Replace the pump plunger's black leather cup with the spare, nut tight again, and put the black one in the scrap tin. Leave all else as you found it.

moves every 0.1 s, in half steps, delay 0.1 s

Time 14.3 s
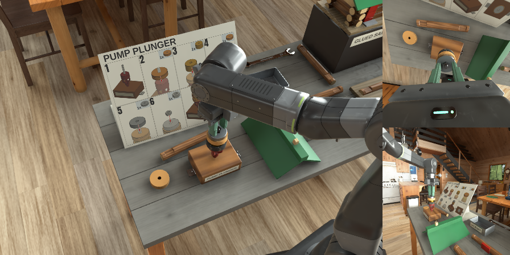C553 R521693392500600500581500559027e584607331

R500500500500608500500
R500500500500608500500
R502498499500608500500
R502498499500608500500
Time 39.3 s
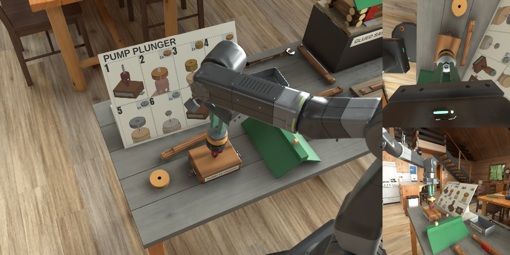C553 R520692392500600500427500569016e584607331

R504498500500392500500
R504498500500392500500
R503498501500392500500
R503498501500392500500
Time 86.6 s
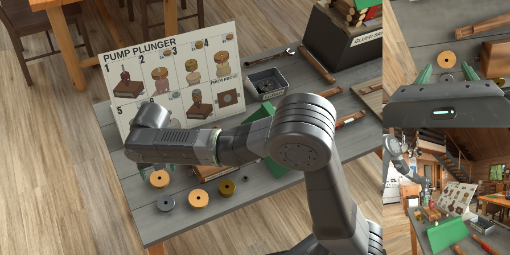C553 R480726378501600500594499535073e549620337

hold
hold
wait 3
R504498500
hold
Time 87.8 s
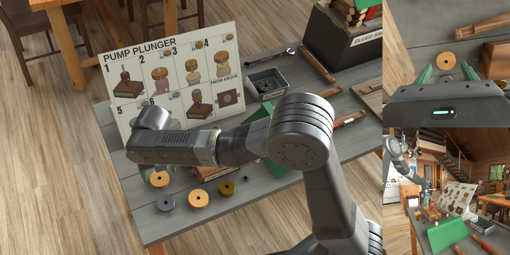C553 R480727378500600500594500535073e548620338

R503528501
R502536499
R502534499
R502522499
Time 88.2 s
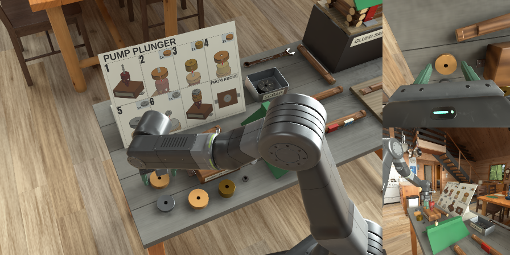C553 R480734378500600500594500535073e545622339

R504508500
hold
hold
R502498499500500500468
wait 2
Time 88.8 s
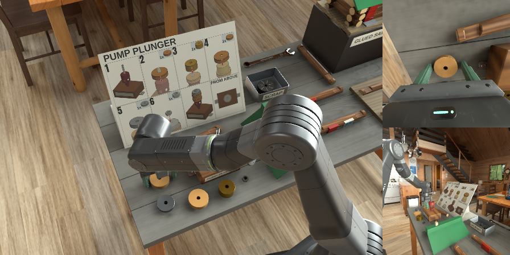C553 R480736378501600500594500535073e544623339

hold
hold
hold
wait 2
R502486499
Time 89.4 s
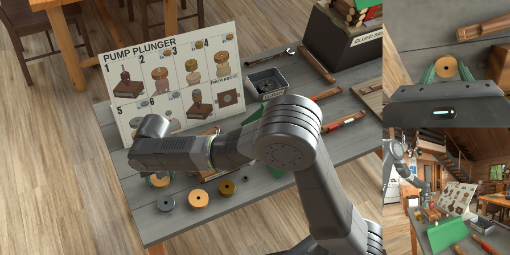C553 R480736378501600500594500535056e544623339

R502470499
R503446501
R504422500
R504404498
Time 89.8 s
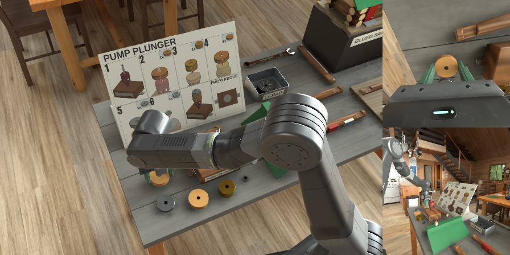C553 R480730378500600500594500535056e547621338

R504396500
R511394503
R522396507500498500500
R540404513500496500500
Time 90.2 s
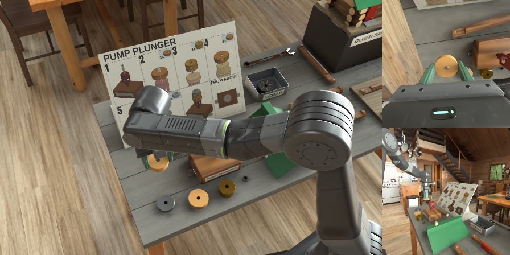C553 R481709379500600500594500535056e556616335

R560416521500496500500
R577434527
R590452530500498500500
R598470533500496500500
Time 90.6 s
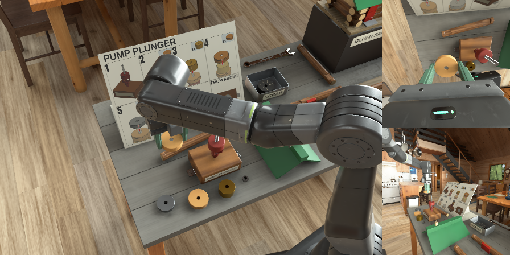C553 R493691383500600500593500538056e568611333

R601484533
R593496531501496497500
R582504527
R555512519
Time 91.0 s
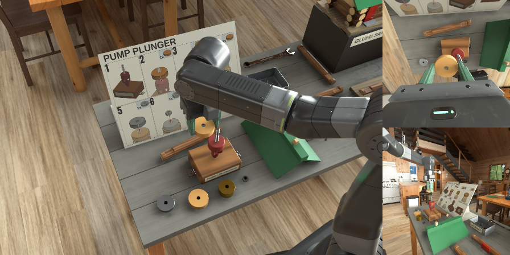C553 R513687390500600500592501540056e581607331

R530516509
R511512503
hold
hold
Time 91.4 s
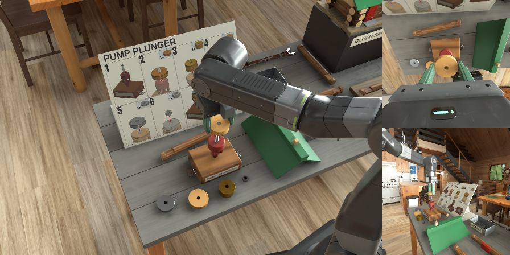C553 R521689393500600500591500541056e585606330

hold
hold
R499500498
hold
hold
R500500500
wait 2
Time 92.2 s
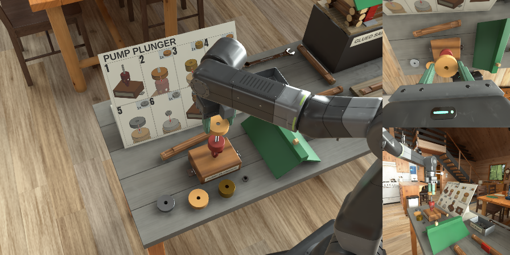C553 R520690393501600500591500541056e584606330

R502510499
R504520498
R502522499
R502522499
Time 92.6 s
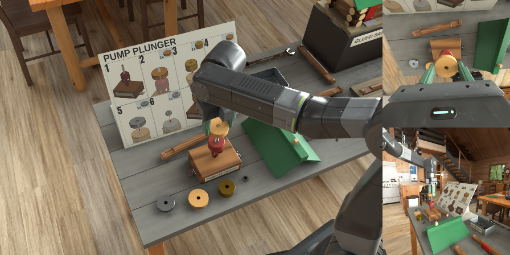C553 R521692392501600500591499541056e584607331

R502528499
R502536499
R502546499
R502550499
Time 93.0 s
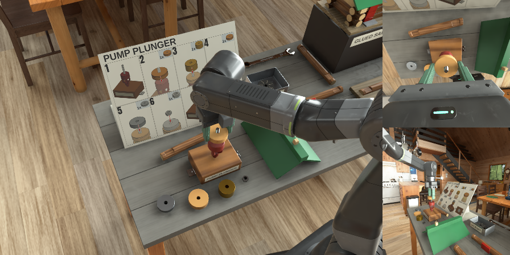C553 R521699392501600500591500541056e582607332

R502542499
R502530499501500502517
R500514500
hold
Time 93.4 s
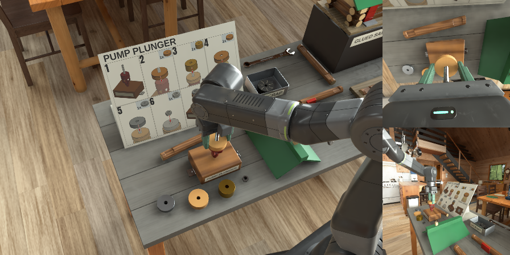C553 R521708392500600500591500541056e579608334

hold
hold
hold
R502488499
R502470499500500500488
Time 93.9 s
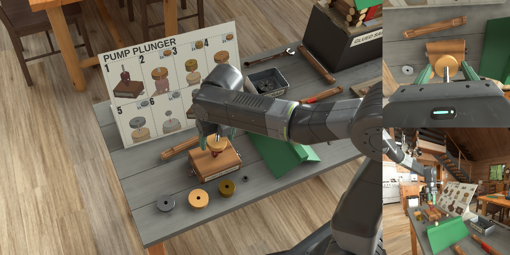C553 R521708392500600500591500541073e579608334

R502444499
R502424495
R510424472
R520438447
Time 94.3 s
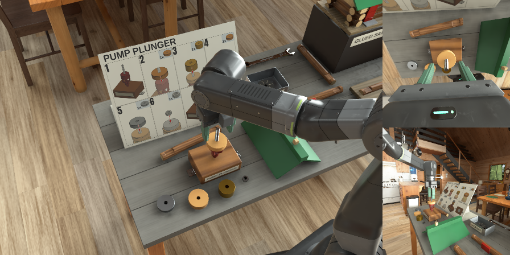C553 R521695391500600500591500540061e583607331

R529478426
R531522416
R526560428
R518584448
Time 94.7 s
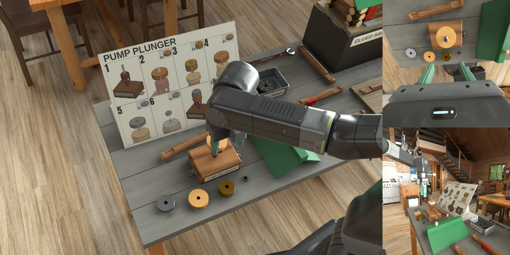C553 R526694376500600501591500541061e595605323

R511598469
R506602486
R503598496
R502586499
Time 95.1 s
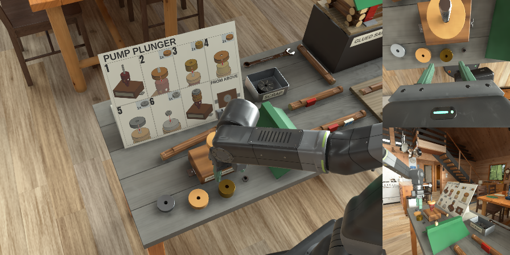C553 R528715370500600500591500541061e592605324

R502562499
R500536500
R500516500
hold
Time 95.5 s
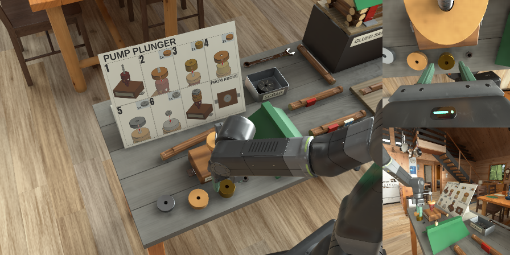C553 R528727370500600500591500541061e583606328

hold
hold
R503506501
R503514501
R500524500
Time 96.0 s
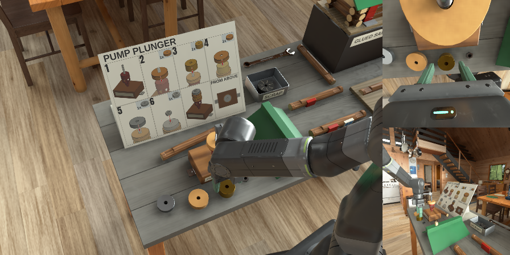C553 R529728370500600500591500540061e582607328

R500532500
R502528499
R502518499
hold
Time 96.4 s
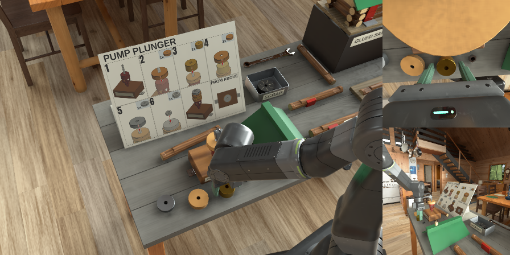C553 R529734370500600500591500540061e578608330

hold
R502500499500500500470
hold
hold
hold
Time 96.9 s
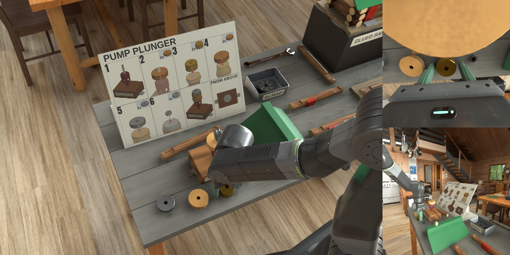C553 R529735370500600500591500541061e577608330

hold
hold
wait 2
R501488502
R501474502
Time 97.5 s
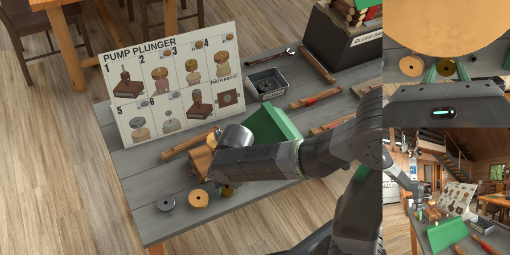C553 R529734370500600500591500541047e577608330

R500448500
R500424500
R502408499
R500400500
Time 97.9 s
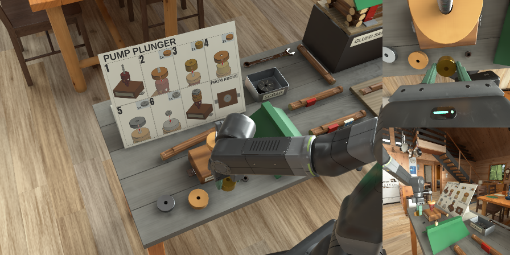C553 R529722370500600500591500541047e584606327

R499396503
R497398508
R493400522
R489406535
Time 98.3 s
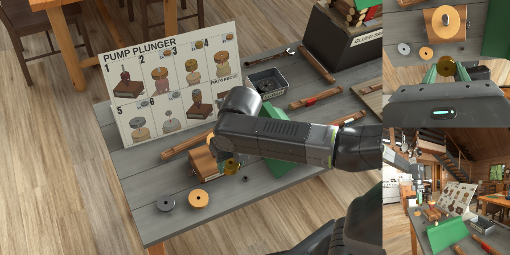C553 R528701371500600500591500541047e596605322

R481422555
R476442571
R473470577
R476494571
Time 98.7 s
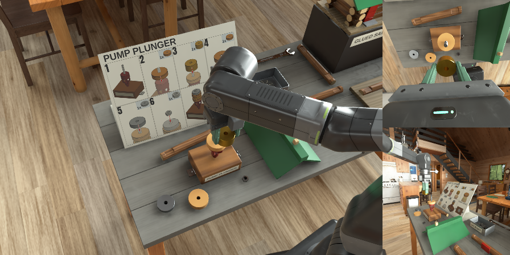C553 R524685384500600500591500541047e593605324

R484510547
R493514522
R498508505
hold
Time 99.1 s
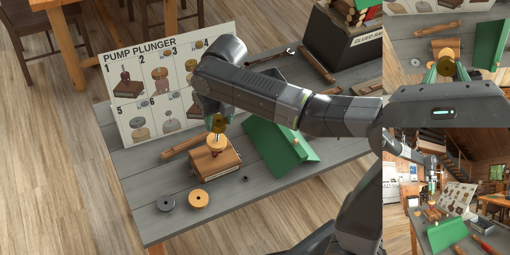C553 R521688393500600500591500540047e585606330

R502498499
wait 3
R501502497
R503510496
R503520496
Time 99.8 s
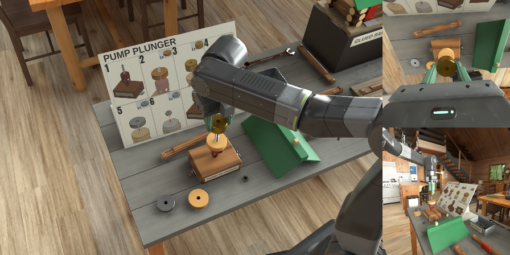C553 R521688393500600500591500540047e585606330

R502528499
R502540499
R502548499
R502542499
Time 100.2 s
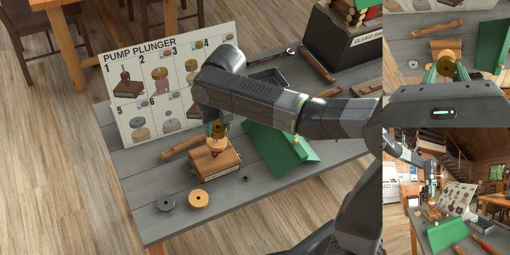C553 R521695392500600500591500541047e583607331

R502530499500500500515
R502514499
hold
hold
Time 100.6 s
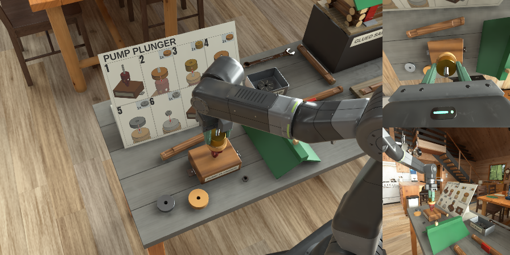C553 R521702392500600500591500541057e581607333

hold
hold
R502486499
R501470497500500500509
R498446492
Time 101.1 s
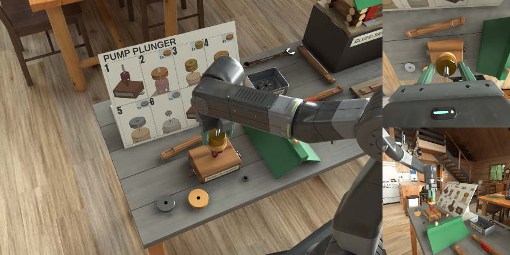C553 R521702392500600500591500540062e581607332

R493430479
R480444449
R469476419
R462508405
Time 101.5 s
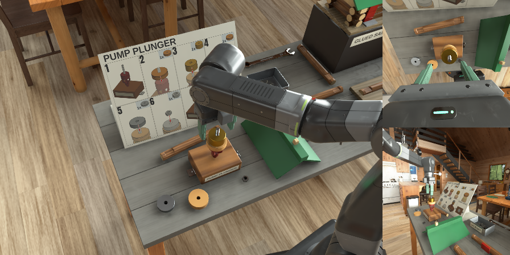C553 R518690387500600500591500541071e586606328

R463532407
R468558422
R478580440
R487598462
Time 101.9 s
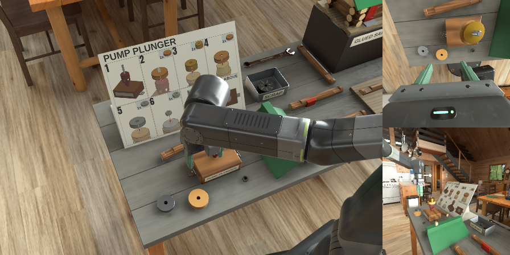C553 R511696368501600501591499541071e586606325

R493604479
R498600492
R501588497
R502564499
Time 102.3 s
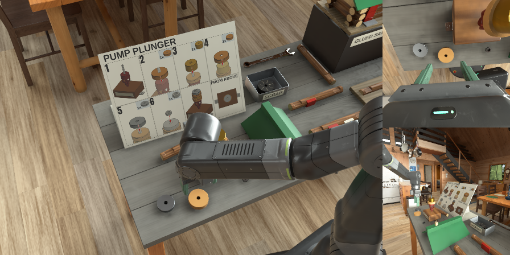C553 R508717362501600500591499540071e576608326

R503538501
R501516502
hold
R502500499
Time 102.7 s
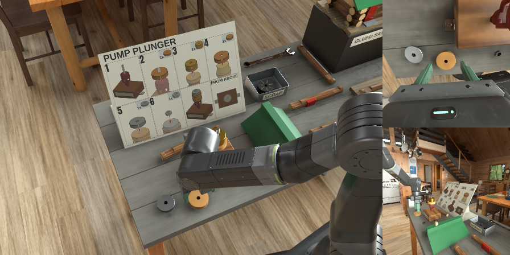C553 R508727362501600500591499540071e571609328

hold
hold
R502506499
R502516499
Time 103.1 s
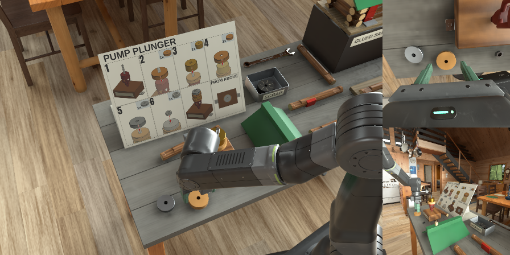C553 R508727362500600500591500540071e571609328

R502530499
R501538502
R501532502
R502520499
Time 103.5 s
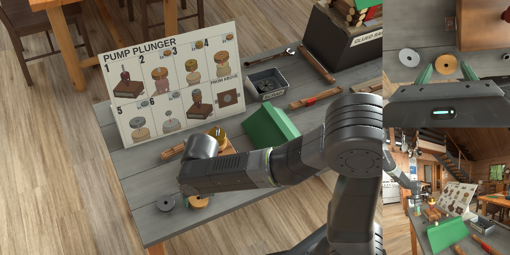C553 R508735362501600500591499540071e565611330

R502510499
hold
hold
R502498499500500500470
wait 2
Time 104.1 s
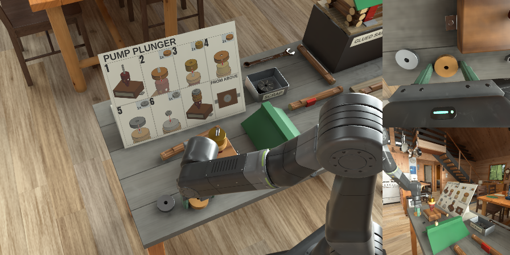C553 R508736362501600500591499540071e564611330

hold
hold
hold
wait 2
R503486501
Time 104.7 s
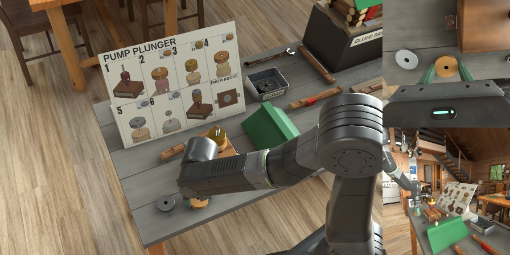C553 R508736362501600500591499540056e564611330

R503470501
R503442501
R502420499
R500400500
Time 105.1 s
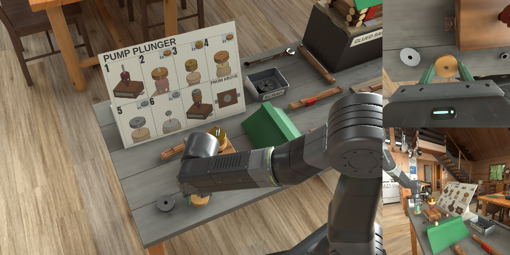C553 R508730362501600500591500540056e569610328

R501394502
R505392509
R510394520
R518402538
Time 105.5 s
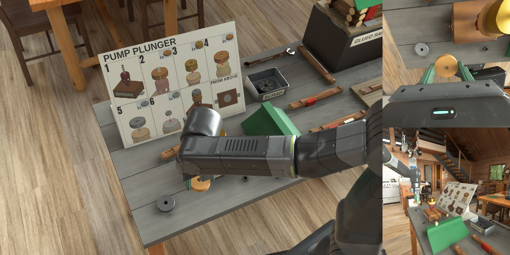C553 R509707363500600500591500541056e582607325

R523414558500500500500
R531438576
R537460589
R538482591
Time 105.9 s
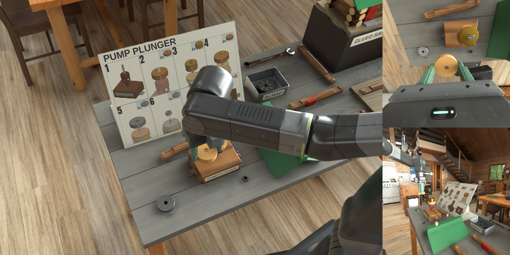C553 R513689374500600500591500541056e588606325

R534498584
R525512557
R513518529
R505512509
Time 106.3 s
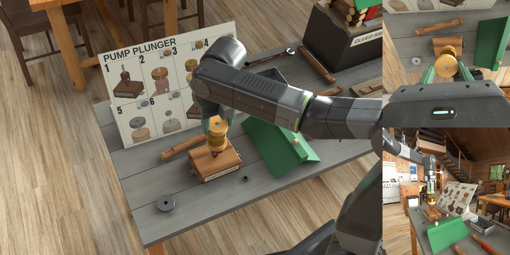C553 R520688391500600499591500541056e585606330

hold
hold
R503510496
R503518496
